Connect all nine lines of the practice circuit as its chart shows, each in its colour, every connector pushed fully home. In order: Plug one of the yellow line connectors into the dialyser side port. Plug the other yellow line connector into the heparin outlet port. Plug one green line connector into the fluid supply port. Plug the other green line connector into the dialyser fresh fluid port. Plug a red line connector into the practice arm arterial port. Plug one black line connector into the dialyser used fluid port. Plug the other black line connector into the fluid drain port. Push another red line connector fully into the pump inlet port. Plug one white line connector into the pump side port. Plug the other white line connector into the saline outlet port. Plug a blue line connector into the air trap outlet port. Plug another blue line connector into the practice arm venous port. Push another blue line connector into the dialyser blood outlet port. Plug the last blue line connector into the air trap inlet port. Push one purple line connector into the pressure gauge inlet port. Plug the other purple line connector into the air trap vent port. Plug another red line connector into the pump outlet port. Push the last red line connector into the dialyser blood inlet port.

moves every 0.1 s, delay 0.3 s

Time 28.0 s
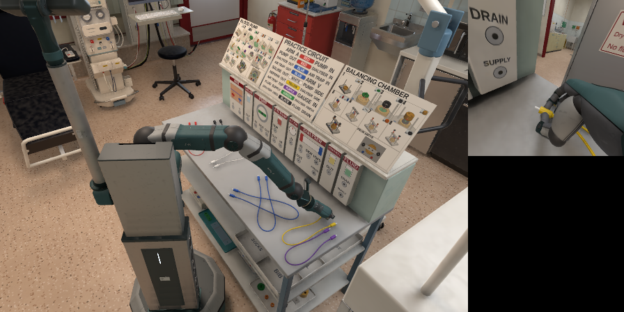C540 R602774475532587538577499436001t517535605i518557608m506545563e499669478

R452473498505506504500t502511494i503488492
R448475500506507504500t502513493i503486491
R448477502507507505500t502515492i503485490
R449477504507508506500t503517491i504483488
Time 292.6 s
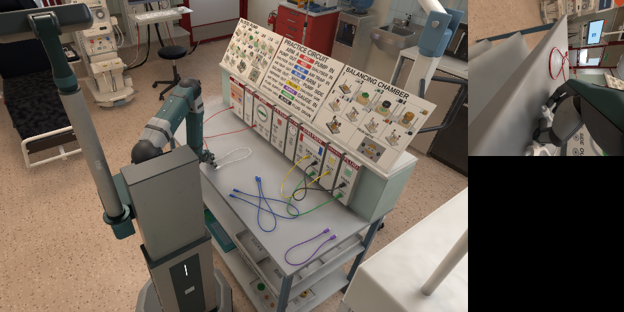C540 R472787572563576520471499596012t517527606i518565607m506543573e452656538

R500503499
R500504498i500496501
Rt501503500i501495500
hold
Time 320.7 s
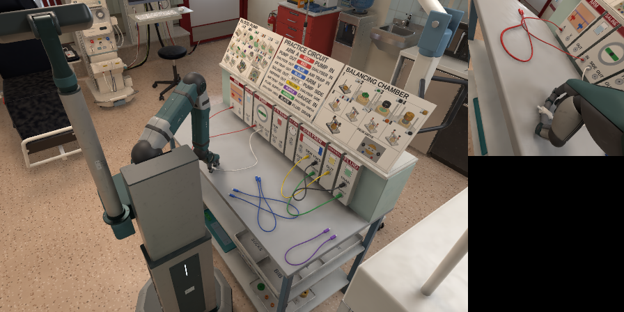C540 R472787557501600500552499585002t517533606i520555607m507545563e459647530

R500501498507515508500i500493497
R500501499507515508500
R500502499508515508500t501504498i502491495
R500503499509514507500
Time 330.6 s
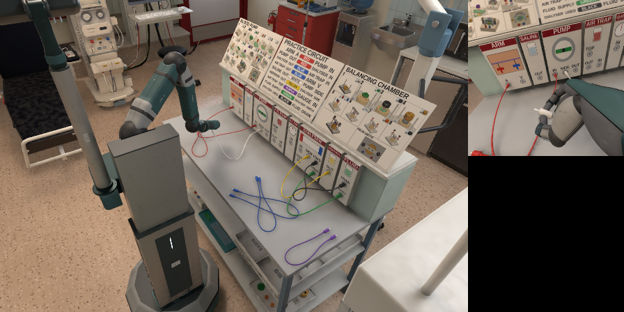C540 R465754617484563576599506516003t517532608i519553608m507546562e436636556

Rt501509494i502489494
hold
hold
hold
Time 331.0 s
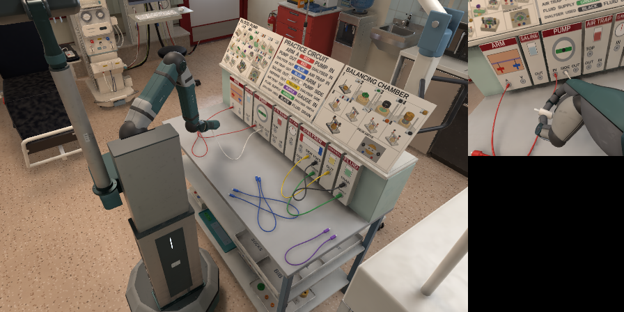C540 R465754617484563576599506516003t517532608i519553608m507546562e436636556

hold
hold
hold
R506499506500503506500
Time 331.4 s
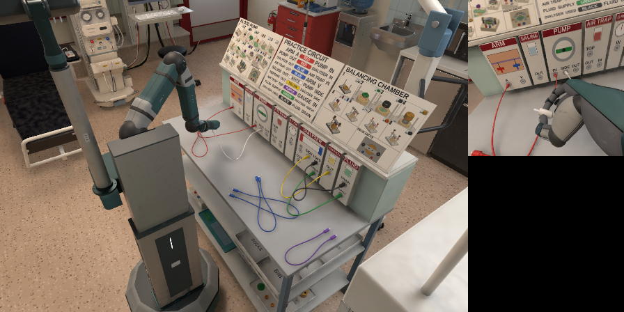C540 R465754617484563576599506516003t517532608i520554608m507546562e436636556

R511498513500507511500
R514498517500509514500t501509494i501488493
R515498517500510515500t502511492i502486491
R516497516499510515500t502513491i502485490
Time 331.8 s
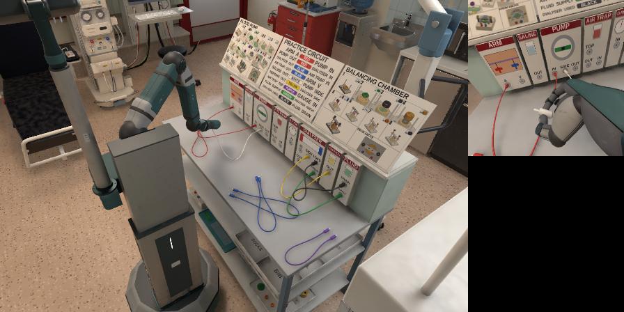C540 R467754620483561577598514511003t517532608i520554608m507546562e436635556

R518497516499511514500t502515490i503483488
R519499517499511514500t502517489i504482487
R519500517499511514500t502518488i504480486
R519501517499512513500
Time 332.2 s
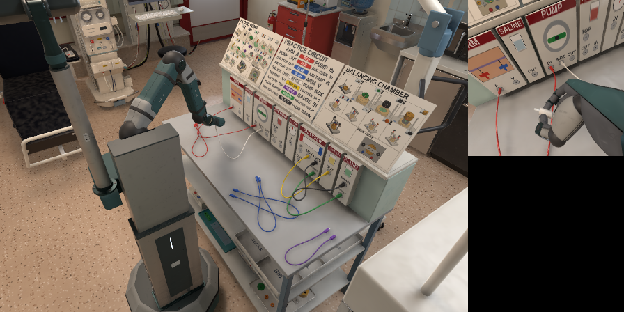C540 R474753627481558580594535496002t517533607i519554608m507546562e436635555

R520503517500512513500i504481486
R521505516499513512500
R522507515499513512500
R522507515499513512500
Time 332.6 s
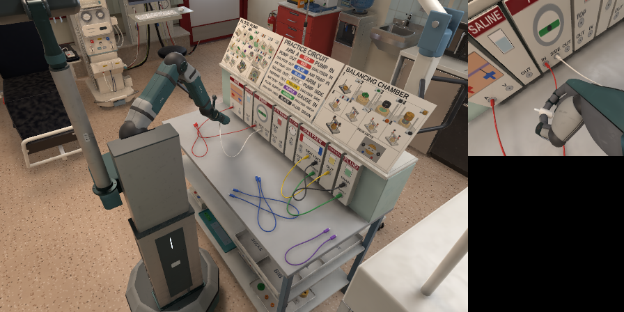C540 R483754636485555582581555479002t517533607i519554608m507546562e438638557

R522509515499514511500
R524511516500514511500
R525514516500514511500
R527516516500515510500
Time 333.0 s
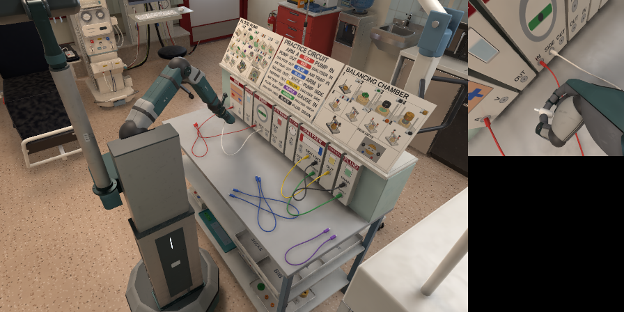C540 R492758643492554584564568463002t517533607i519554608m507546562e441645560

R528518515500515510500
R527520514500514509500
R525520512500513508500
R521517509500511506500
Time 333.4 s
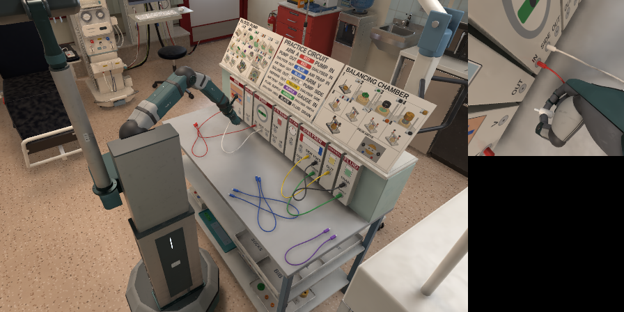C540 R504765651502554584543575451002t517533607i519554608m507546562e446659564

R516513506500508504500
R508507503500504502500
R503502501
Rt502514491i503483489
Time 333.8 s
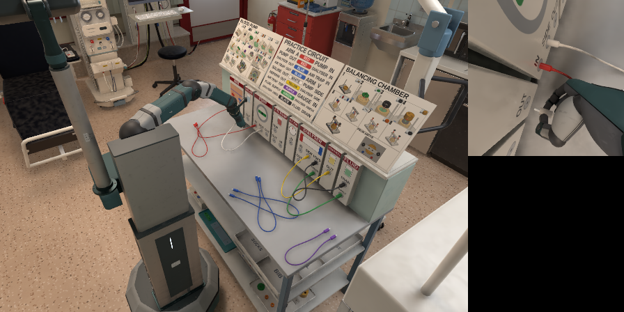C540 R512771654509555583530578445002t517533607i519554608m507546562e449675566

Rt501510494i502487492m500500499
Rt501507495i502489494
hold
R499499501i502488493
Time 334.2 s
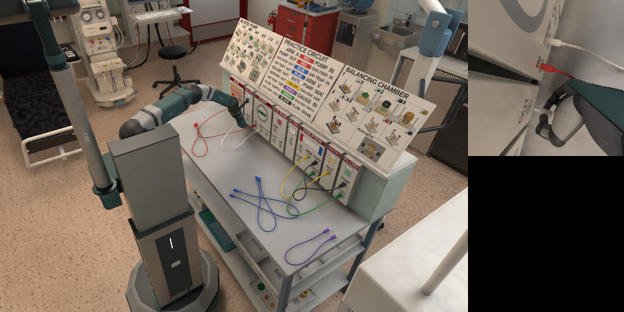C540 R512772654510555583529578445002t517533607i519554608m507546562e449677566

R499499502
hold
hold
hold
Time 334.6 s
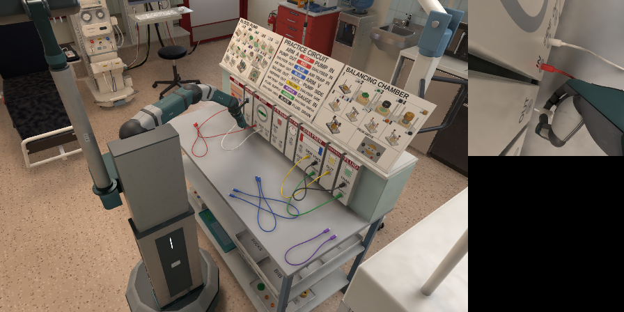C540 R512772655510555583529578445002t517533607i519555609m507546562e449677566

R502500499
R504500499
R505501500
R504501501
R504500502
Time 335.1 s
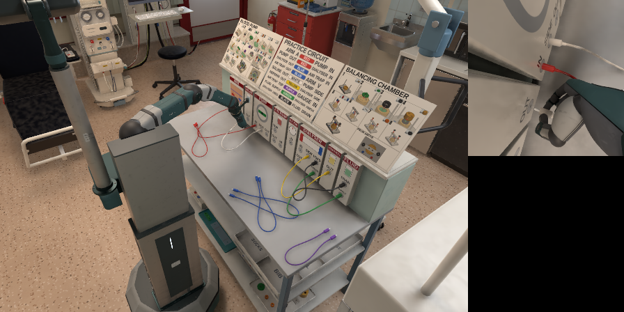C540 R513772655510555583530578445002t517533607i519555609m507546562e450677566

R504499502
R504499502
R503500501500500500500
R502500501
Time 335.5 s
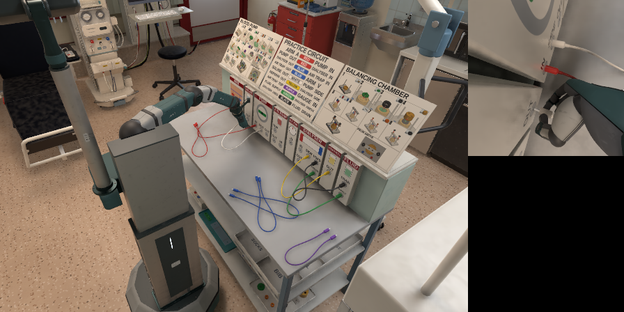C540 R515772656510555583530578445002t517533607i519555609m507546562e450680566

Rt501508495i503486491m500500501
Rt502510494i504484489
Rt502512493i504482488
Rt503515491i505480486
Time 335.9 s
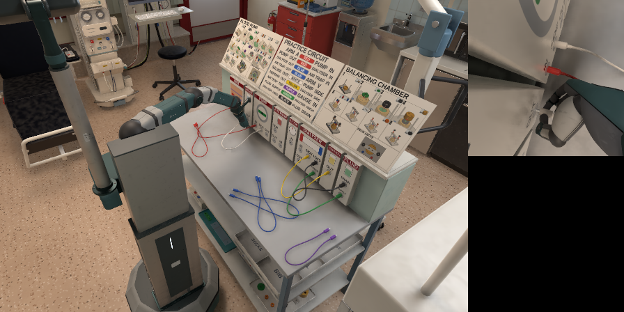C540 R515772656510555583530578445002t517533607i519555609m507546562e450681566

R500498500t503517490i505479484
R500497500
R501496500i505480485
R502494500
R503494502
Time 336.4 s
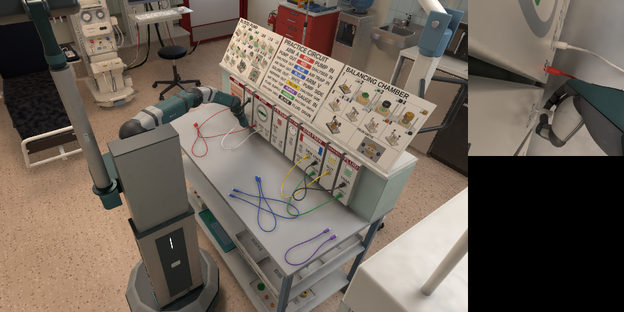C540 R516771656510555583530578445002t517533607i519554608m507546562e450680566

R504495504
R505495505
R506494505
R507494505
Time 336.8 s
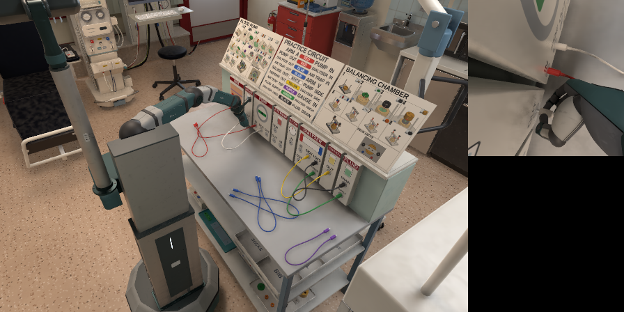C540 R516771656510555583529578444002t517533607i519554608m507546562e450681566

R508493506
R500500500500500500500t503518489i504480486
hold
hold
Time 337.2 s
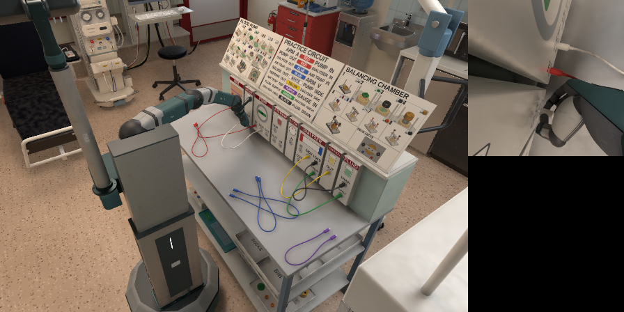C540 R517771657510556582529578444002t517534607i519555608m507546562e450684566

hold
hold
hold
Rt502516492i503483489
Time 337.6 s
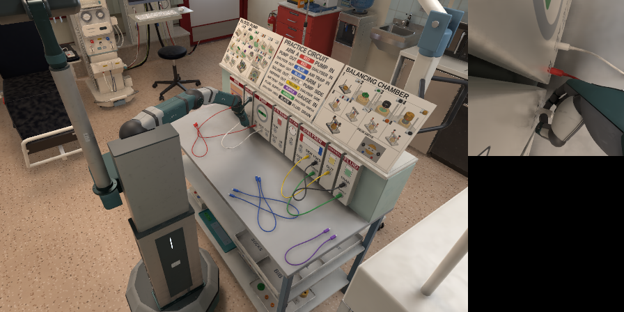C540 R517771657510556582529578444002t518533607i519555609m507546562e450683566

Rt501506497i501493497
R499499498t500499500i500501500
Rt500497500i500503500
Rt500495499i500504499
Rt499491498i499513498m500499505
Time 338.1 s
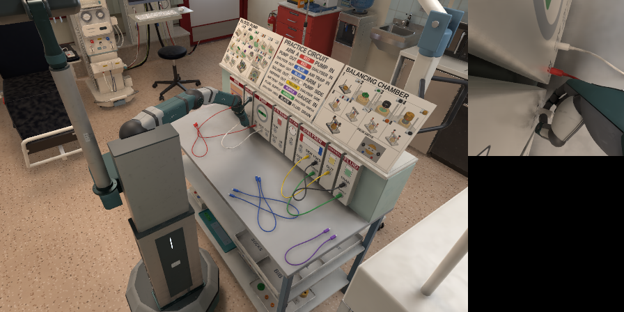C540 R517771656510556583529578444004t518532608i519556610m507546562e450683566

Rt499492499i498512498m500498507
Rt499498499i498507499m500498507
Rt500502500i499501500m500499507
hold
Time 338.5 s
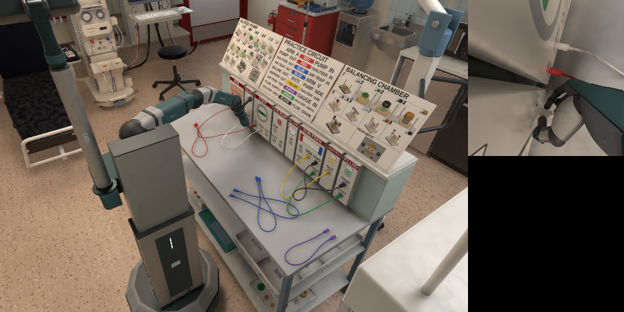C540 R516771656510556583529578444018t517523606i518568607m507544568e450682566

hold
R499500500m499500502
hold
R499500500m499501501
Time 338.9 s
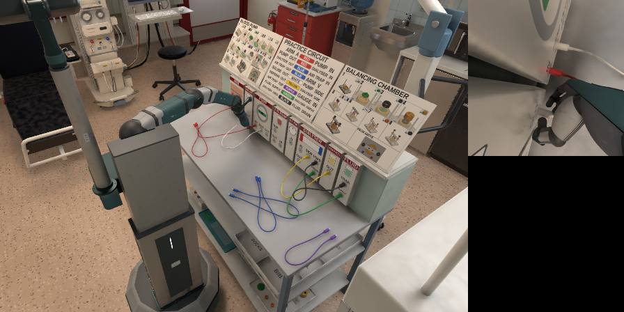C540 R517771656510556583529578444015t517526606i517568608m507543573e450682566

Rm500501501
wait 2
R497496493t499490501i499511500
R492491486t497485508i498516508
R484483480
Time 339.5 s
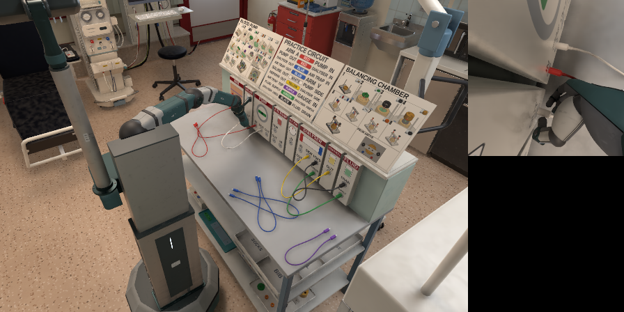C540 R516771656510556583529578444015t517526606i517568608m506544574e450682566

R476476478500499500500t498492506i499507506
R470472477499495499500t500496503m500500499
R468473478498491497500
R474478481497487495500
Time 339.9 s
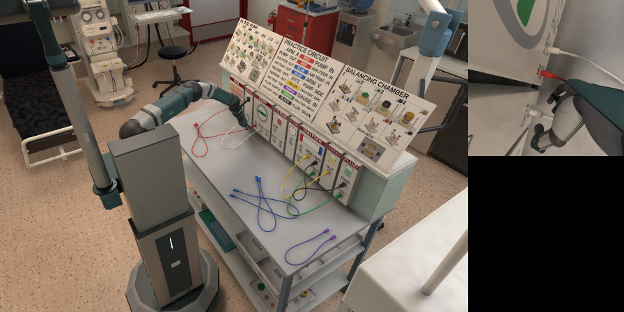C540 R511766650510555583529578445037t515512614i515583615m506544575e448664563

R480483484496484493500
R485488487496482492500
R487490488496482492500
R490492489496483492500
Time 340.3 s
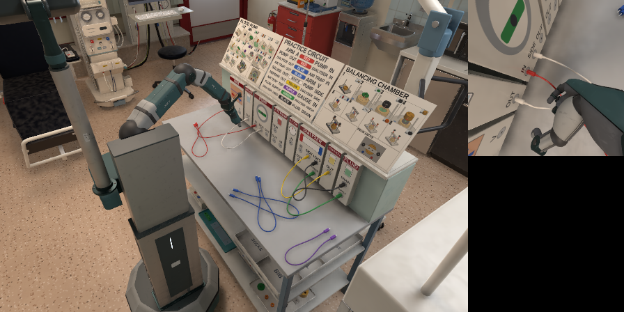C540 R500756641501557582542574448040t515510616i515584616m506544574e443646558

R492492491496483492500
R493493492496483492500
R493494492495484492500
R494494492496484492500
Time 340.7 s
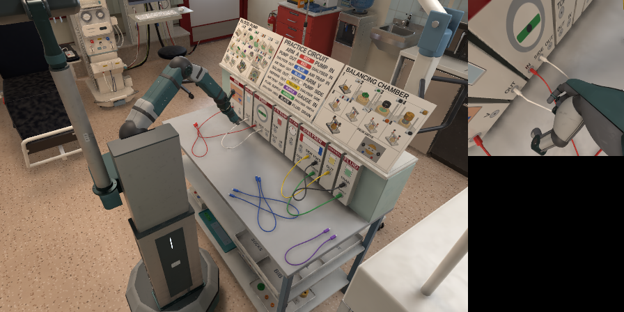C540 R494751635486563577565564459040t515510616i515584616m506544574e442639555

R494494492496483491500
R494495492495483491500
R494496492495484492500
R494495492496484491500
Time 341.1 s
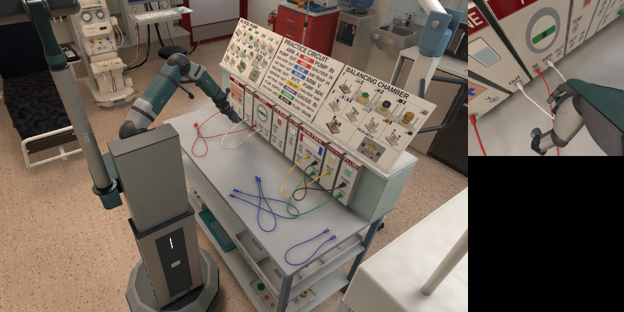C540 R491749632478569569579554472040t515510616i515584616m506544574e440635552

R494495492496484491500
R494495493495484491500
R495496493495484491500
R495496493495484491500
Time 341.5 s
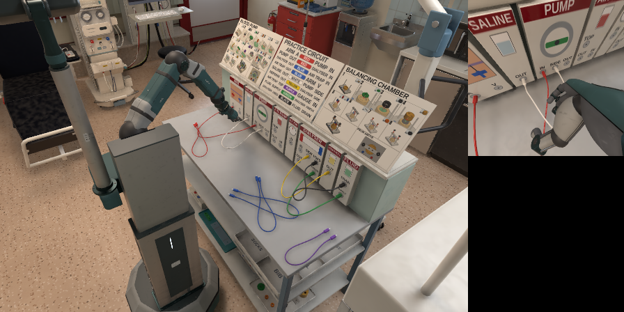C540 R488747627472577557591540492040t515510616i515584616m506544574e439632550

R494495492495484491500
R495495492495484491500
R495495492495484491500
R495495493495484491500
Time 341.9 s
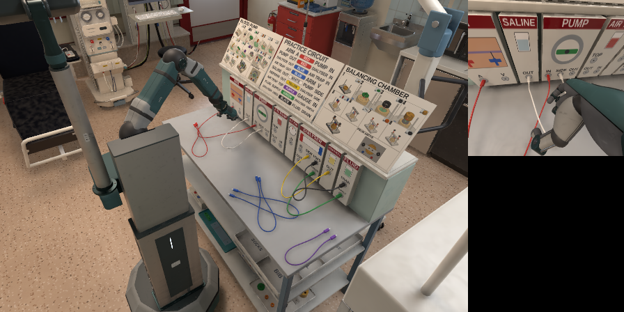C540 R486745623470585544596527512040t515510616i515584616m506544574e438629548

R494496493495484491500
R494495494495484491500
R494494494495485491500
R494495494495485491500
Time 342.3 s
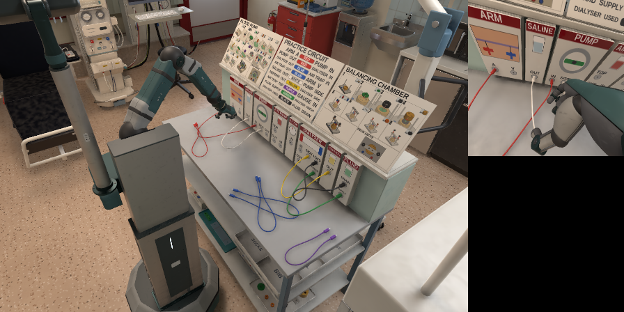C540 R484744620473591532594517530040t515510616i515584616m506544574e436626546

R495495494495486492500
R497497497497492495500
hold
hold
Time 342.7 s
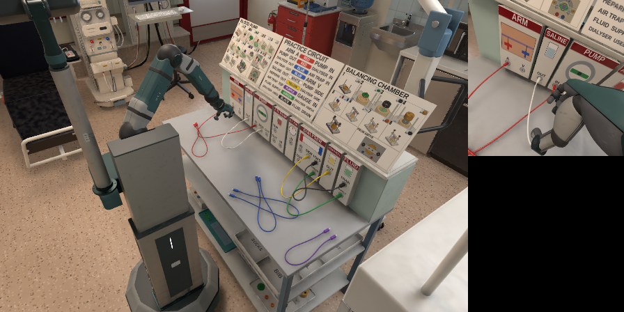C540 R482742617481596520586507550040t515510616i515584616m506544574e434623544

R499500500500500500500
hold
R500500500 B494500500
B484500500
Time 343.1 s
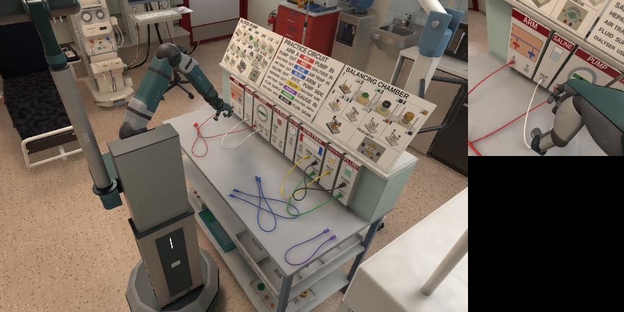C540 R482742616483597517584505554040t515510616i515584616m506544574e434623543

B473500501
B462500501
B453500501
B445500501
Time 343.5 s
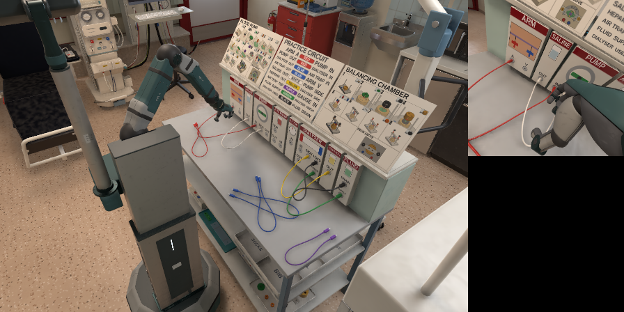C540 R485742611483597517584505554040t515510616i515584616m506544574e437623538

B439500501
B435500501
B433500501
B433500501
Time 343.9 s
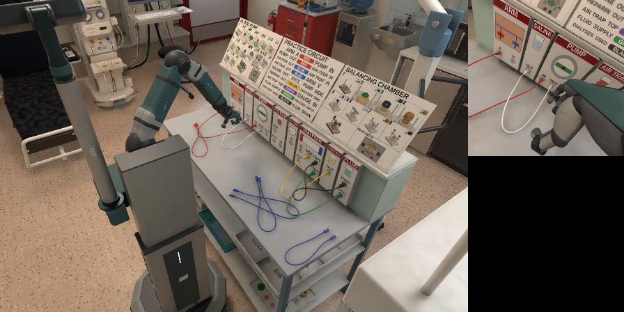C540 R499742589483597517584505554040t515510616i515584616m506544574e449623519

B434500501
B438500501
B444500501
B451500501
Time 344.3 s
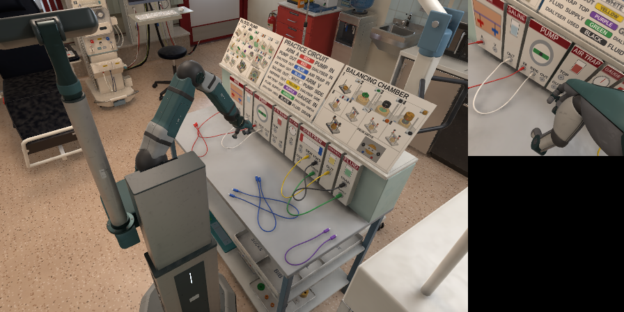C540 R512742568482597517584505555040t515510616i515584616m506544574e465623496

B461500501
B471500501
B482500500
hold
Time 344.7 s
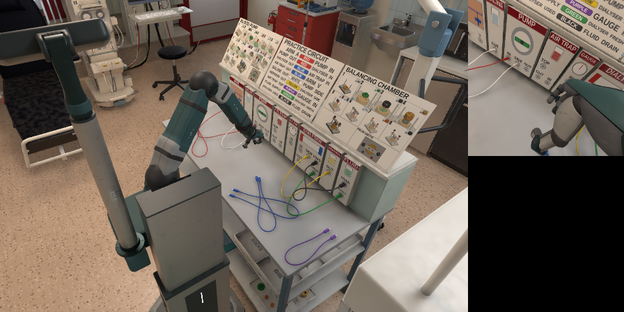C540 R523742551482597517583505555040t515510616i515584616m506544574e476623478

hold
hold
hold
hold
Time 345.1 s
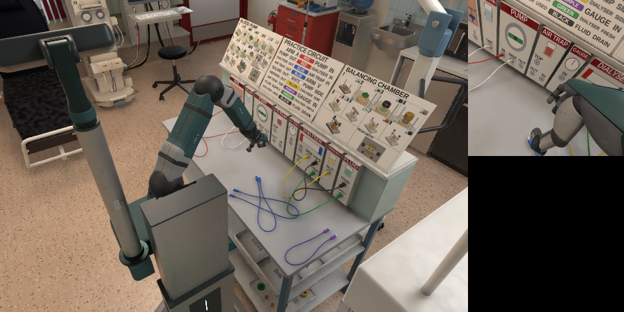C540 R526742547482597517583505555040t515510616i515584616m506544574e479623474

hold
hold
R495502494498495497500
R490505487496489493500
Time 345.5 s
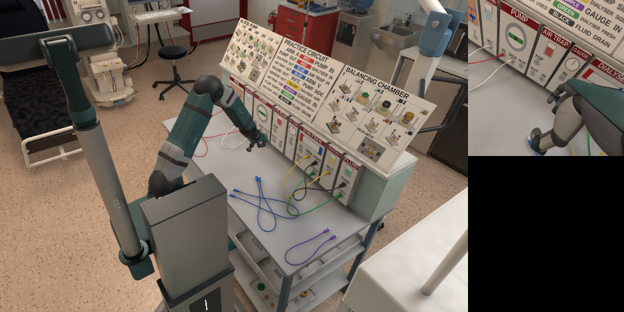C540 R526742547482597517583505555040t515510616i515584616m506544574e479623474

R486507484496486491500
R485508484495486491500
R485508485495485491500
R485508485495485491500
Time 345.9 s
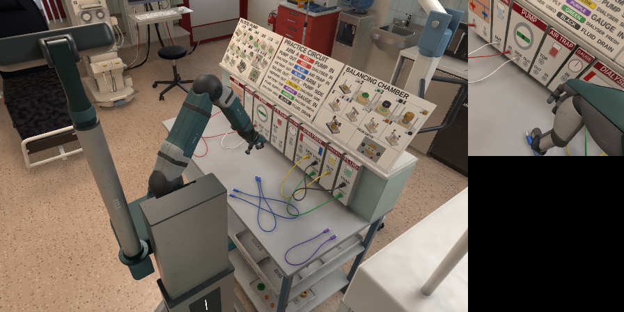C540 R523744543489599511576501565040t515510616i515584616m506544574e477621473

R484508485495485491500
R484509484495486491500
R485508485495486491500
R486507485495486491500
